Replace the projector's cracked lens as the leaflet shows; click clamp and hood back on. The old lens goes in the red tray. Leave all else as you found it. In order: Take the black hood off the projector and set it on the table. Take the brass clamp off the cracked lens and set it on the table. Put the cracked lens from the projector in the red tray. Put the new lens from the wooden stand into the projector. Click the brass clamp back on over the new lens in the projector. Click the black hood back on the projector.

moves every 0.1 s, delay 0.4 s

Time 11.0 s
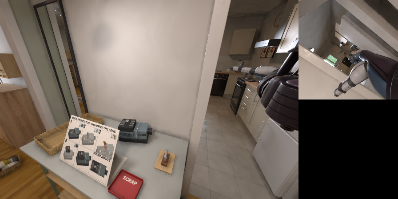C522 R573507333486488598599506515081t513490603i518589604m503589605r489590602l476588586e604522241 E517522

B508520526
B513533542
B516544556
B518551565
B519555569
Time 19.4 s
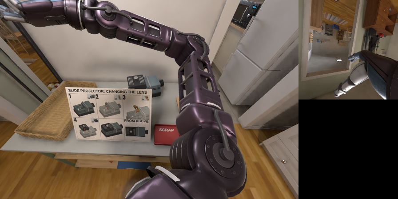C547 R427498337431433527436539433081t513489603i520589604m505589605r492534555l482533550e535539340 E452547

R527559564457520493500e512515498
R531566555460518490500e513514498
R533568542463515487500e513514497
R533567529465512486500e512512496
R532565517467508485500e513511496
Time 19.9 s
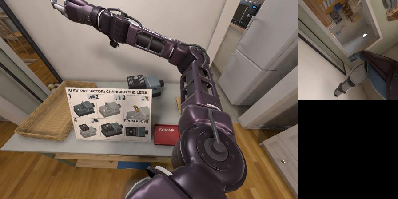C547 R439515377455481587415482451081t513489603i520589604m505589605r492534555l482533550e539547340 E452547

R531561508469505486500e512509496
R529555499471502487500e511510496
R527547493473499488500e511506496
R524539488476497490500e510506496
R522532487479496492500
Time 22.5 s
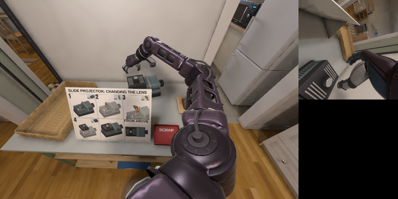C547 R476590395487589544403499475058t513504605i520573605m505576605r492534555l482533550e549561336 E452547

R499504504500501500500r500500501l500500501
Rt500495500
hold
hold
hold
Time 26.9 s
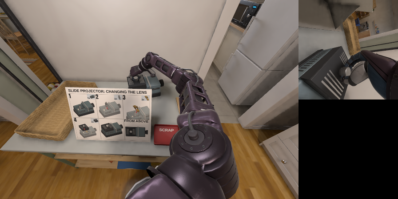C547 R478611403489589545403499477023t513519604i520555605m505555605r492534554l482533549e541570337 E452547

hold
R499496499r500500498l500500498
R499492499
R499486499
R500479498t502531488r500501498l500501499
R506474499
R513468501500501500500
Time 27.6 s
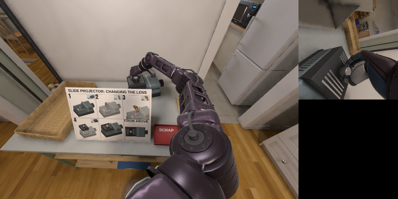C547 R478611403489589545403499477022t513520604i520555605m504555605r492534550l482534545e541570337 E452547

R528467501500502500500
R543472500500504500500t501530488m501486494r499501499l500500499e532481493
R555478495500505500500
R559483489500506500500
R558490481500506500500
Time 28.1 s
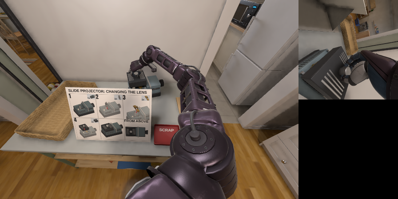C547 R480601404489589545403499477022t514520604i521555605m504555605r492535548l482535543e543566337 E452547

R554496473499506500500
R548504465499506500500
R542512458500507500500
R535522455500508500500
R529531455499508500500t504530488m499485493r500501500
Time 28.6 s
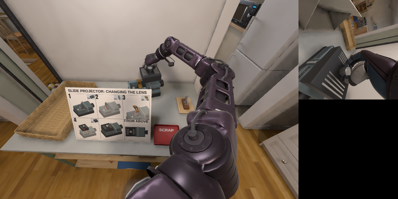C547 R505591401492588546401499485022t512521604i521555605m506555605r491535547l482535543e564556330 E452547

R521540458499507500500
R514547461499506500500
R507552468499506500500
R503554475499505500500
R501551483500504499500
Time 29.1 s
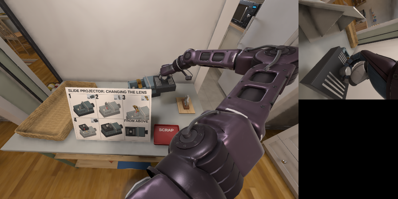C547 R525599382498588547400499498022t512521604i521554605m506556605r491536547l482535543e582535312 E452547

R500544489500503499500
R499533494500502499500
R498524497500502500500t505530488i497484494
R498516498
R498511499
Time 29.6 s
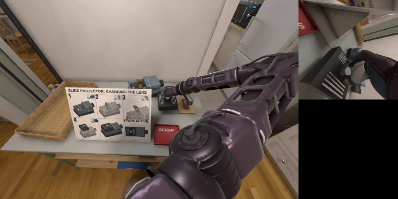C547 R530624367502589546400499507022t512521604i521554605m505556605r491536547l482535543e584540310 E452547

R499505500
R499502500
hold
hold
hold
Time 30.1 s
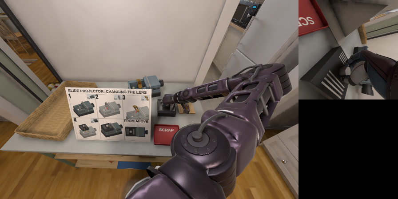C547 R530636366504589546401499510022t514520604i521554605m505555605r491536547l482535543e583548313 E452547

Rt502522493i497489497m500489496
R499502500t501507499i499497499m500497499
Rt500499500i500501500m500501500
R499500500t500497500i501503500m500503500
R499495500t500495500i501505500m500505500
R499488500t500485500i500517500m500517500r500500501l500499501
R499480499t500488500i499516500m500515500r500498505l500498504
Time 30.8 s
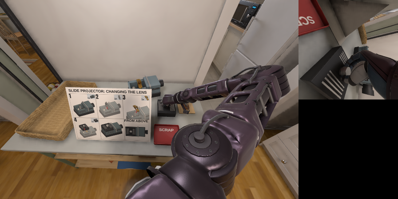C547 R530637366504589546401499510024t513519605i521555605m505556605r491536547l482535543e584549313 E452547

R497474500500499500500t500492500i499510500m500510500r500499504l500499503
R490468506500497500500t500499500i499502500m500502500r500498506l501499505
R481465514500495500500
R471468522499494500500r500499504l501500503
R464472528499492500500e481497520
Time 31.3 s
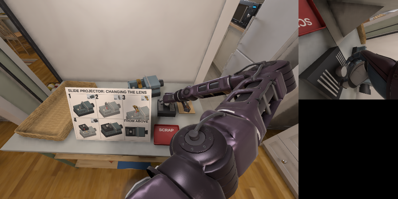C547 R530632366504589546401499510053t513506605i521572605m505572605r491535550l481533545e583545312 E452547

R459478532500491500500l500500501e480511523
R456482533500490500500
R456485534501491500500
R457488535501492500500
R457489535501492501500
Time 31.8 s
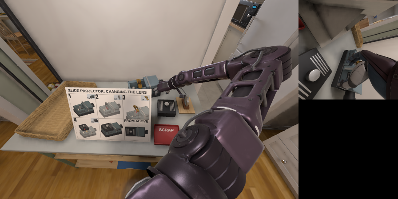C547 R519617375499589545400499500053t513506605i520572605m505572606r491533555l482533549e579538316 E452547

R458491533500492500500
R460493530500493500500e447537522
R463495527501494500500
R470496521501495500500
R478497515
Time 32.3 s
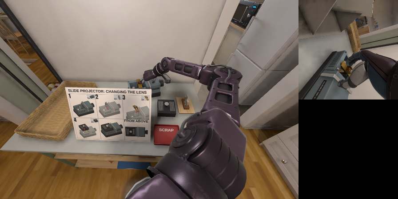C547 R498611393492589544401499485053t513506605i520572605m505572606r491533555l482533550e566559328 E452547

R488497508
hold
hold
R501499499501499500500
R500499499
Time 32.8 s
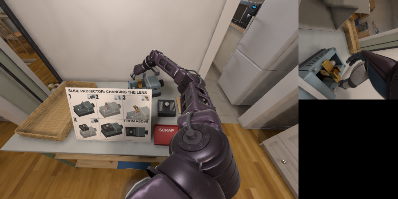C547 R483609404489590543403499477053t513506605i520572605m505572606r491533555l482533550e543571336 E452547

hold
hold
hold
R501507499
R501516498
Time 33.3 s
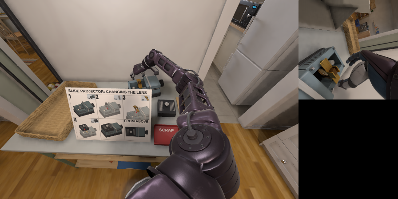C547 R483609405488589544403499476053t513506605i520572605m505572606r491533555l482533550e541571336 E452547

R501521498
R500521499
R500517499
R500512499
R500506498
hold
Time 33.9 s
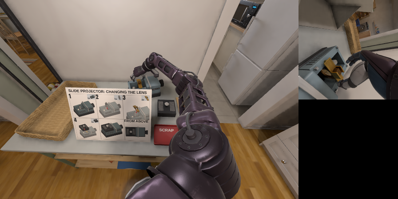C547 R483614405488589544403499476053t513506605i520572605m505572606r491533555l482533550e541573336 E452547

hold
R500499499
hold
hold
hold
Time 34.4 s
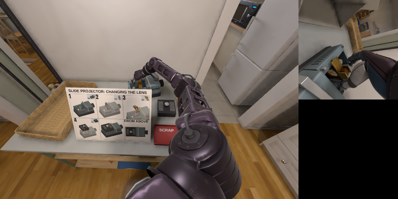C547 R483620405488589544403499476053t513506605i520572605m505572606r491533555l482533550e540576335 E452547

Rt500504500i500495500m500495500
hold
Ri500495500m500495500
Rt499504500i500495500m500495500
Ri500495500m500494500
Rt500504500i500495500m500494500
Rt500504500i500494500m500494500
Rt500504500i500494500m500494500
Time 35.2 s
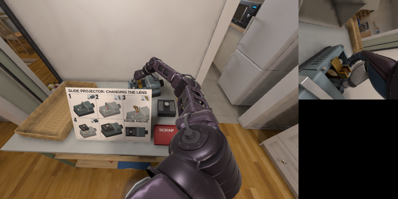C547 R483620405488589544403499476044t513510605i520567605m505567606r491533555l482533550e540576335 E452547

Rt500505500i500494500m500494500
Rt500505500i500494500m500494500
Rt500505500i500494500m500494500
Rt500506500i500494500m500499500
Rt500506499i499497499m500497498
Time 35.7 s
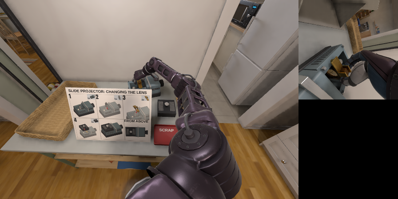C547 R483620405488589544403499476030t513516605i520558606m505558606r491533555l482533550e540576335 E452547

Rt501514497i499494498m500494497r500500498l500500499
Rt502520493i498491496m500490495l501500498
Rt502520494i498490497r500500497
Rt502521493i498488496m499488495l501501498
Rt502521494m499488496r500500498l501500498
R500495498r500500498l500500498
R500491498r500500498l500500498
R500484499
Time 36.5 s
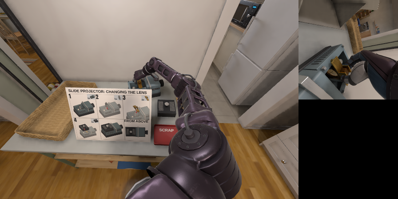C547 R483620405488589544403499476021t513520604i520554605m506554605r492533553l483533548e540576335 E452547

R502479498500501500500r500500498l500500498
R510474500500503500500
R521472502501507500500
R536476504500511500500r500501498l500501499
R549482505500515500500
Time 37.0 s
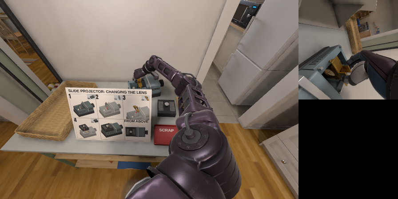C547 R483616405488589544403499476021t513520605i520553605m506553606r492533550l482533545e541575336 E452547

R555490506500517500500
R556494506500519500500
R555500507500520500500
R553503507500520500500
R551509507500520500500
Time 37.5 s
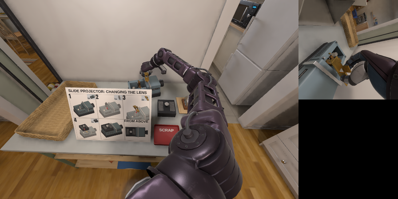C547 R499605407496589545400499493021t513520605i520553605m506553606r492534548l482534543e552568334 E452547

R550513507500520500500
R547518506500520500500
R546524506500520499500
R543532505500520499500
R539538505500520500500
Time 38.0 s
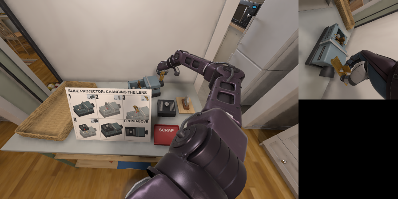C547 R526608410511589544404499527021t513520605i520553605m506553606r492534548l482534543e567558327 E452547

R531545504500519500500
R522548503500517499500
R512544501500513499500
R505536500501509499500e487525504
R500527499501506500500
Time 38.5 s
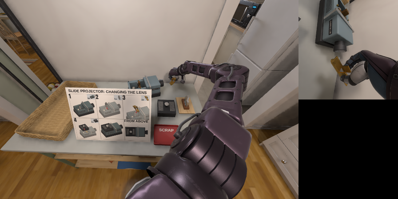C547 R549622413525589537418498558021t513520605i520553605m506553606r492534548l482534543e570556325 E452547

R498519499
R498513499
R499509498500500499500
hold
hold
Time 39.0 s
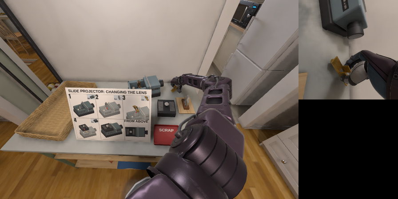C547 R554641414531589533430498571021t513520605i520553605m506553606r492534548l482534543e565568327 E452547

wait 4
R498499499
hold
hold
R498498498
hold
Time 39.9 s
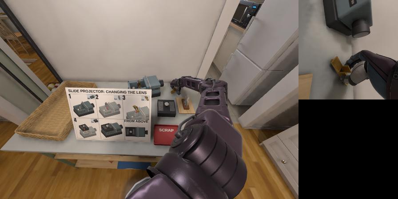C547 R554645414532589532430499572021t513520605i520553605m506553606r492534548l482534543e563572327 E452547

hold
hold
R499500499t500511498i499495499m499494498r500501500
Rt499500500i500499500m500499500r500500499
R499499498t500498500i500502500m500502500r500499500
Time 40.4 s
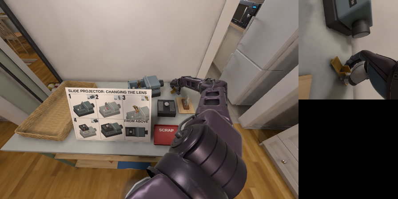C547 R553644414532589532430499572021t513520605i520553605m506553606r492534548l482534543e563572327 E452547

R499497498t500496500i500504500m500504500r500499500
R499492498t500492499i500512499m500513499r500500502l500500501
R499487498t500489499i500514499m500515499r500500503
R499479498t500494500i500511500m500511500r500501505l500499504
R498473497500498500500t500498500i500505500m500505500r500500505l500499503
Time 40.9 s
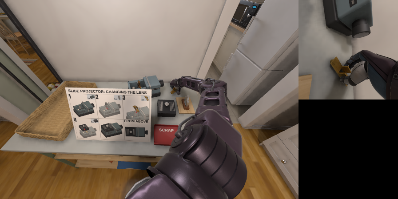C547 R554645414532589532430499572025t513517605i520555606m505554606r492534547l482534543e563572327 E452547

R494462497500493500500t500501500m500501500r500499503
R487455496500489500500r500499502l500500501
R477454495500484500500t500501500r500500502l500500501
R468459494500482500500l501500503
R461466493500481501500
